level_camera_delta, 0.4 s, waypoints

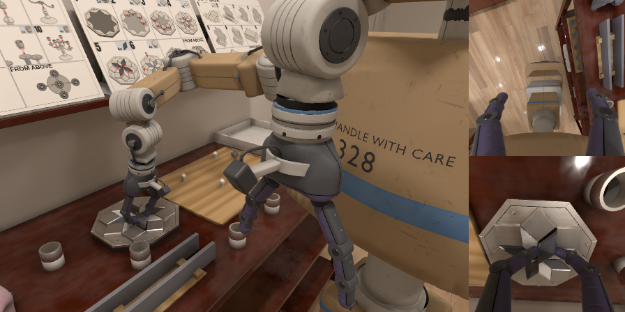R -238 465 671, -16 98 12, -58 0 -82, 24, tips 0 -21 146, 0 20 146. L 66 244 279, 0 100 0, -64 0 77, 126, tips 0 75 146, 0 -74 147. Base. Camera 1276, 0 40 92, 100 -1 0

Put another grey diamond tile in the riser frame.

R501502500500500500485t500508497i500491497 L500500500500500500500 B500500500
